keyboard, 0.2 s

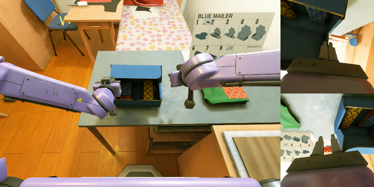R 150 399 350, 0 80 60, -97 13 -18, 26. L -126 438 380, -2 48 87, -100 2 -3, 6. Base. Head 0 55. Camera 571, 0 82 57, 100 0 0

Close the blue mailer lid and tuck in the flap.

R> a1 r27 w8 k10 q14 l6 z3 L> x6
